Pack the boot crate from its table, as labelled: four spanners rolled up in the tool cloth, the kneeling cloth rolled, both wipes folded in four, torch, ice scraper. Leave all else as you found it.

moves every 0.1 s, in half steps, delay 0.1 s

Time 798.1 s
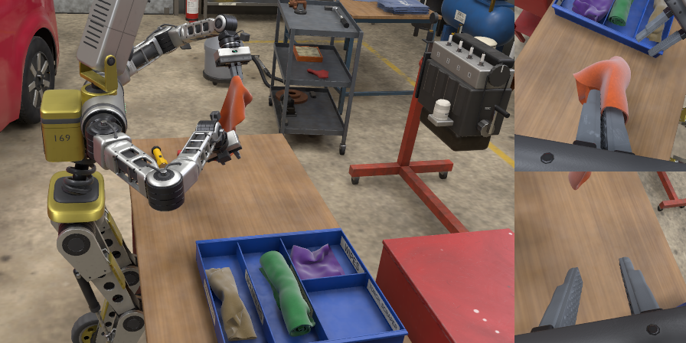C529 R494719658528570565590457507040e457686553 L498680706527579445410500457003e429665775

R496532522521504525500
R496532522521504525500
R495530524521504525500
R496530522521506525500
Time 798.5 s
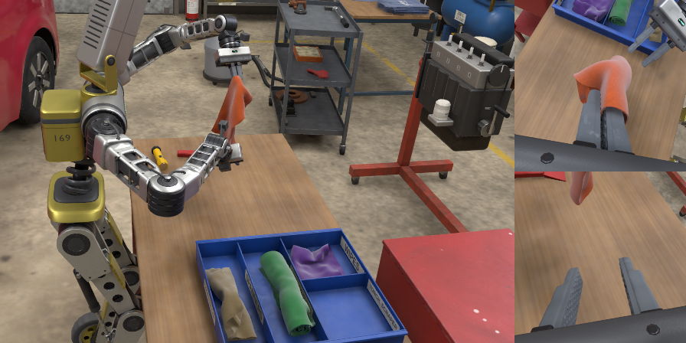C529 R493726662518564575597475498040e457691554 L498680706527579445410500457003e429665775

R499530522519506524500
R499530522519504524500
R501528523522504524500
R500522517517504517500
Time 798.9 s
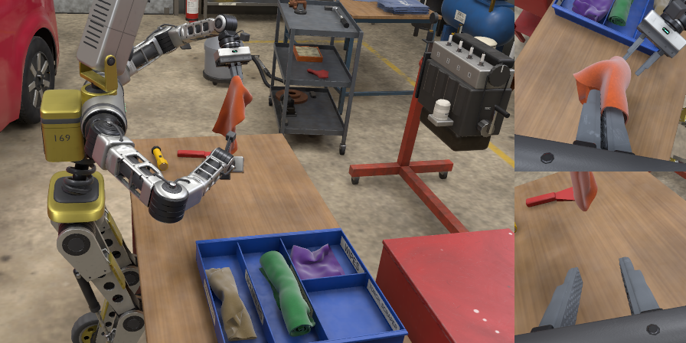C529 R493733667510554584600494492040e458696555 L498680706527579445410500457003e429665775

hold
hold
R500500500500500500500
hold
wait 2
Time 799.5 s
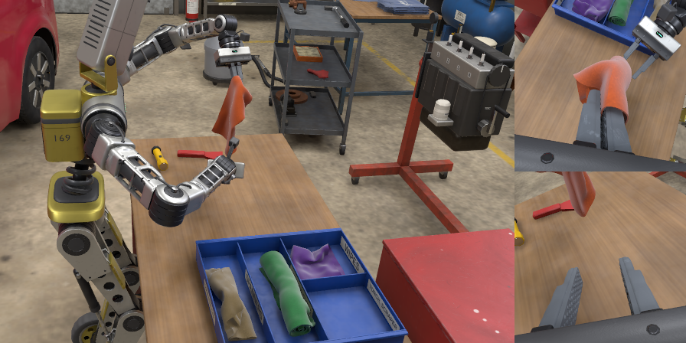C529 R493735669508550586600500491040e458699556 L498680706527579445410500457003e429665775

hold
hold
hold
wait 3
R500500500500500500505 L500500500502500501500
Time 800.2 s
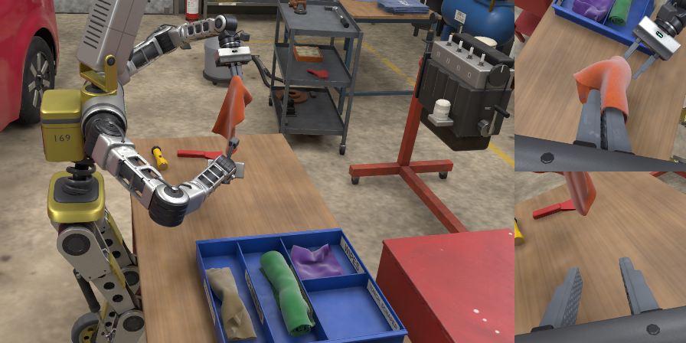C529 R493735669508550586600500491040e458699556 L498680706527579445410500457003e429665775

R496504502500504500500 L501502506510506503500
R490506507500508500505e503488500 L501502513518514506500
R486508509500510500500 L501504516522518507500
R486508509502512501505 L501504516522516507500e516474475
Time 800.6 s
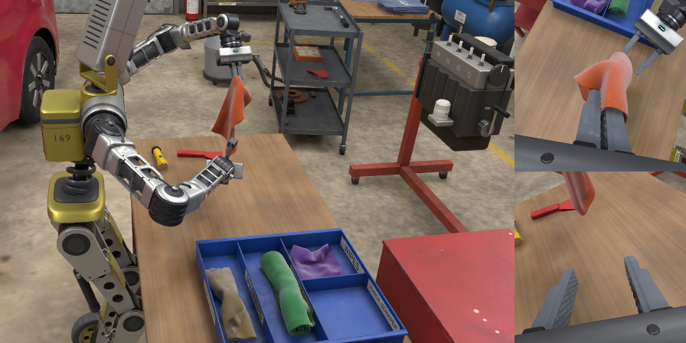C529 R492736670510550586599500488050e459698556 L498680707522583449408501462003e431664772

R486508509502512501500 L501504516524516505500
R484506508503510500505 L501502516524518505500
R484508508503510500500 L501504516522518507500
R484508508502510501505 L503502517522516507500
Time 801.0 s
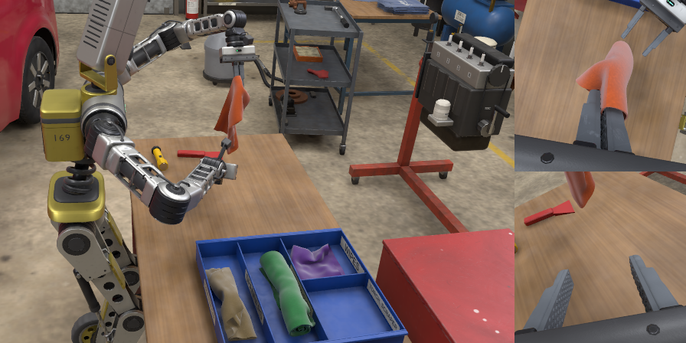C529 R489737672517549586598500480060e459698557 L498681710513591461403503474003e435659767

R483508510500510500500 L501502518525516506500
R486508509501512498505e496526505 L500500517525518506500
R487508508503512500500 L501500516522518507500
R487506508503510500503 L504500515521518505500
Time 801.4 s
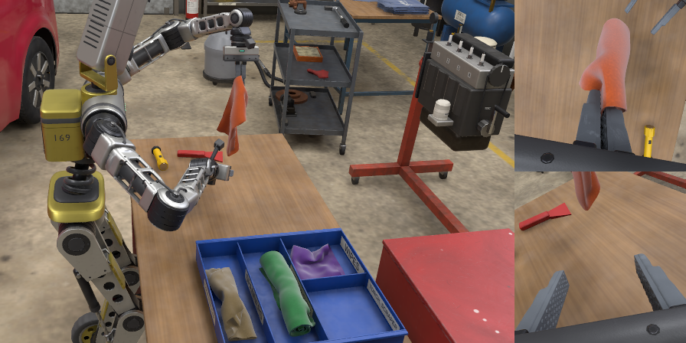C529 R485739674524548584596500472070e458703557 L498681714505597477401502487003e438656760

R488506509500508500500 L504504515522518501500
R492506511500508500503 L501504513522520497500
R492506511500508500500 L501502513520522493500
R492504511501506498504 L501502513520524493500
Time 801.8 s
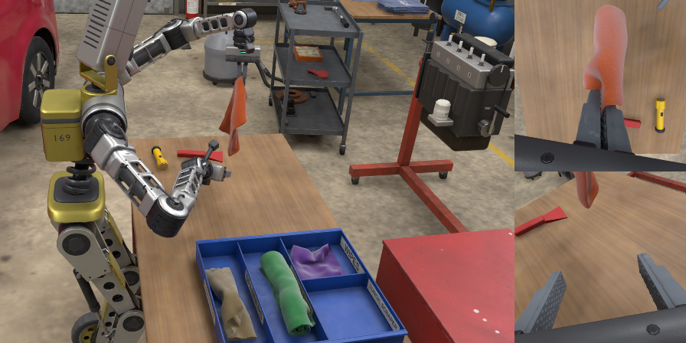C529 R483740676530547583594500466076e457709559 L499682717502600492400502501003e441654756

R492504511501506498500 L502502511520524493500e491480496
R492504511502506501503 L502502511520524493500e488472493
R492506511502506501500 L502500511520522493500e488478496
R493506512501506498503 L503500512520522493500
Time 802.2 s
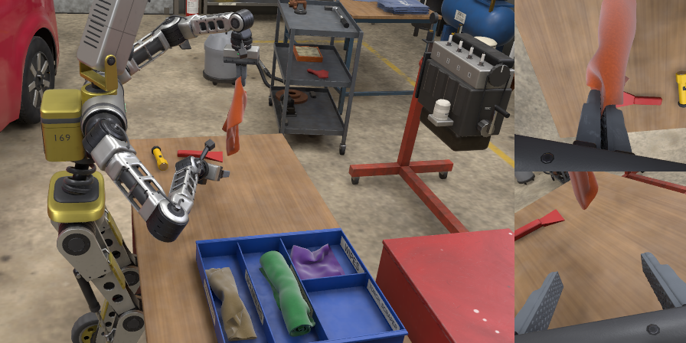C529 R481741678534546582592500462083e457714561 L499682720507600506402506519003e439650755

R493506512501506498500 L503502512520524493500
R491506513500506500504 L503502512520524493500
R491506513500506500500 L502500511519522494500
R492504511501506498503 L502500511519522494500
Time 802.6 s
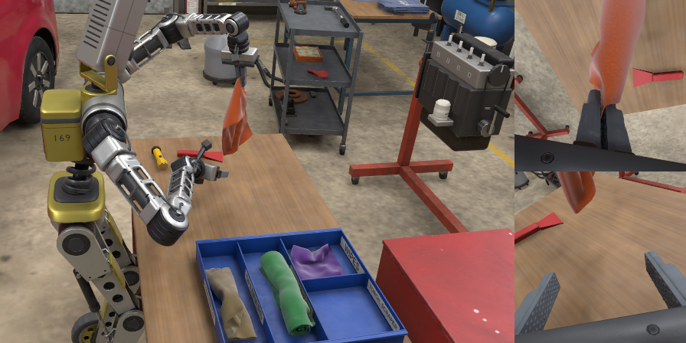C529 R480743681538546581590500457090e457720564 L500682722515597519407507536003e437648755

R492506511503506500500 L502502511520522493500
R492506511500506500503 L503502510520522493500
R492504511500508500500 L505500511520522493500
R492502511501508498504 L505500511520524493500
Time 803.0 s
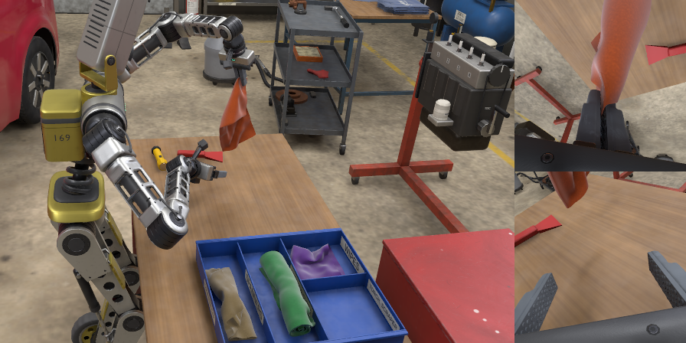C529 R478744683542545579588500453096e456725568 L500683724524592530415505552003e436648756

R492504511503506500500 L503500510520524493500
R493504510502506501500 L503500510519520494500e489490505
R495504506500504500500 L504500505512512497500
hold
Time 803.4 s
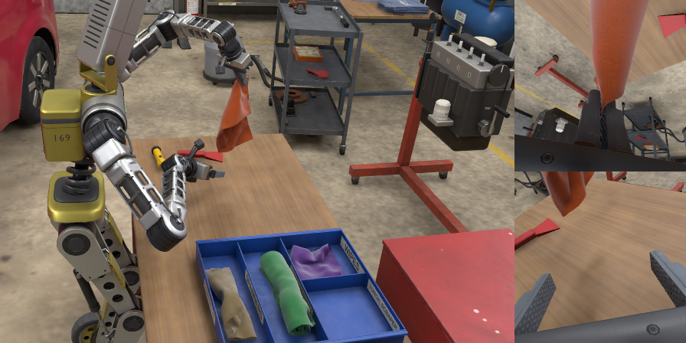C529 R476745686546544577586501449100e455730572 L501683727534586539424501566003e434646758

hold
L498498499
hold
hold
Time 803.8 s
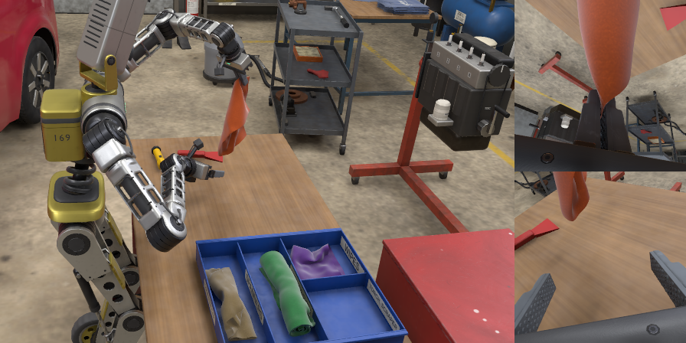C529 R476745686546544577586500448100e455730572 L502683727536585540426500567003e434646758

hold
hold
hold
hold
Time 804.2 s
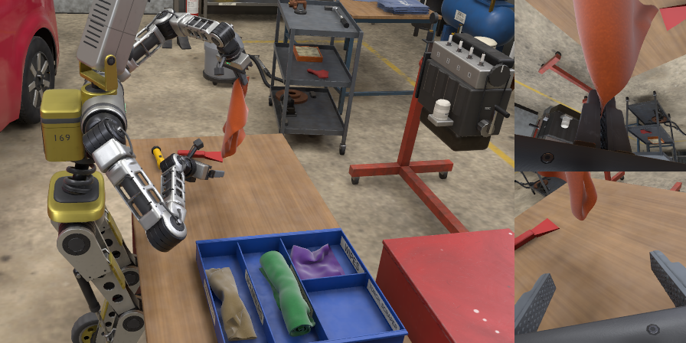C529 R476745686546544577586500448100e455730572 L501683727536585540426500567003e434646758

hold
hold
hold
hold
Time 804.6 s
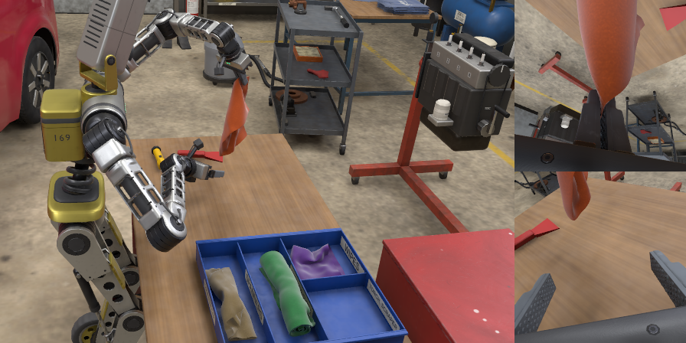C529 R476745686546544577586500448100e455730572 L501683727536585540426500567003e434646758

hold
hold
hold
hold
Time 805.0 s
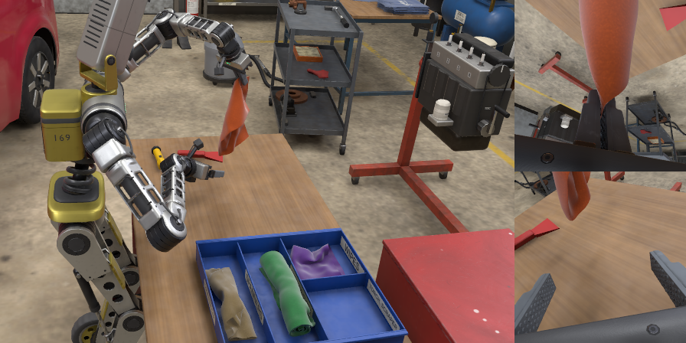C529 R476745686546544577586500448100e455730572 L501683727536585540426500567003e434646758

hold
hold
hold
hold
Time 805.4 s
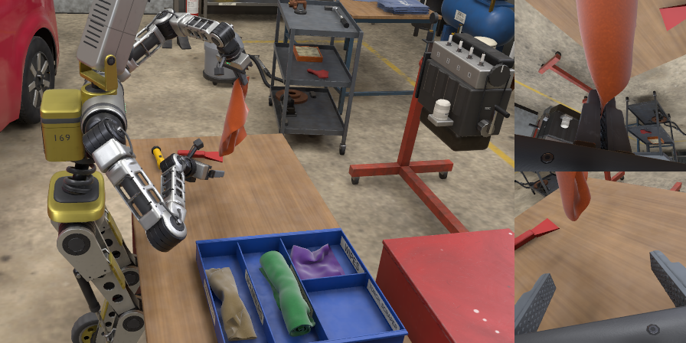C529 R476745686546544577586500448100e455730572 L501683727536585540426500567003e434646758

hold
hold
hold
hold
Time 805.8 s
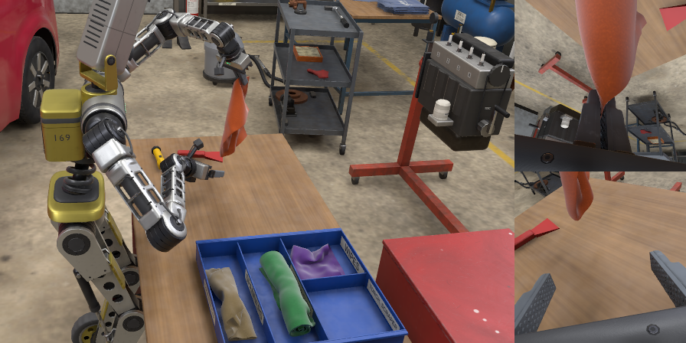C529 R476745686546544577586500448100e455730572 L501683727536585540426500567003e434646758

hold
hold
hold
hold
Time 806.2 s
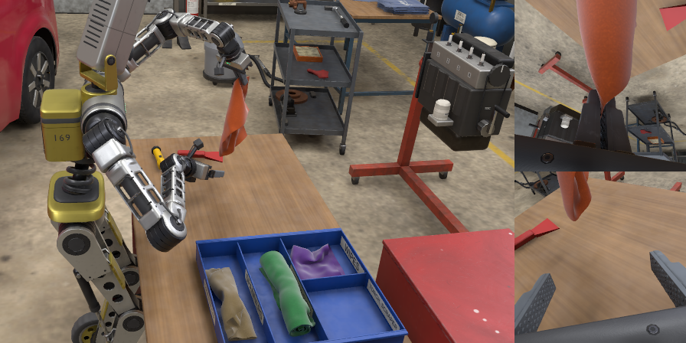C529 R476745686546544577586500448100e455730572 L501683727536585540426500567003e434646758

hold
hold
hold
hold
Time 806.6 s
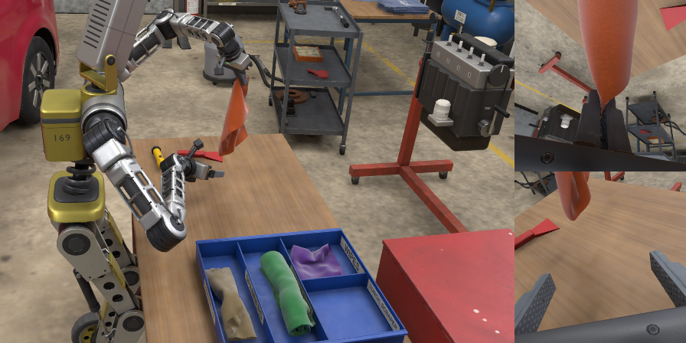C529 R476745686546544577586500448100e455730572 L501683727536585540426500567003e434646758

hold
hold
hold
hold
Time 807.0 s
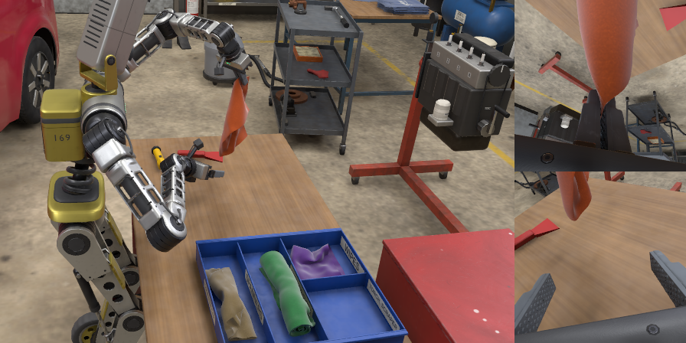C529 R476745686546544577586500448100e455730572 L501683727536585540426500567003e434646758

hold
L499500502492488497500
L497500500485474497500
L499500502481468496500
L500498500482466494500
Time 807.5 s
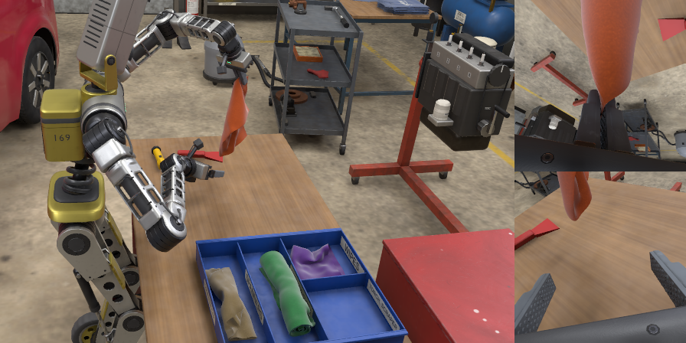C529 R476745686546544577586500448100e455730572 L501682727532587538418506557003e434646758

L500500500482466494500
L500500500482466494500
L500500500482466494500
L498500499482466494500
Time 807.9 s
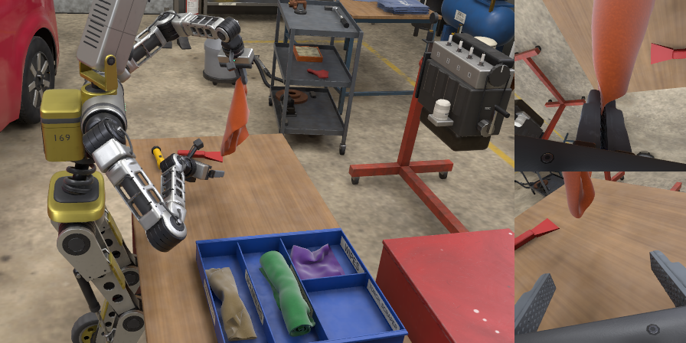C529 R476745686546544577586500448100e455730572 L501682727527590533407516534003e435647758

L500500500483466493500e497498500
L500500500482466494500
L500500500482468494500
L500500500482468494500
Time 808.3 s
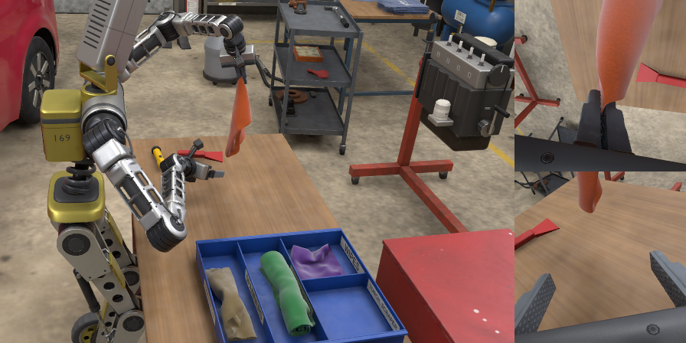C529 R476745686546544577586500448100e455730572 L501682727524593527403522507003e435647758

L501500498482466494500
L501500498482466494500
L501500498482468494500
L501500498482468494500
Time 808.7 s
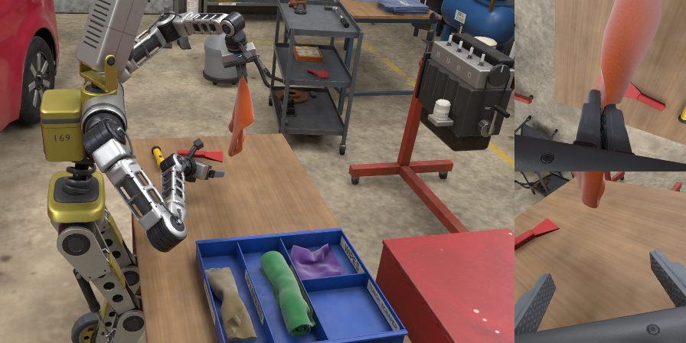C529 R476745686546544577586500448100e455730572 L501682727522596520405526480003e435649759

L501500498482466494500e494498505
L501500498482466494500
L500498500482466494500
L501498498482468494500
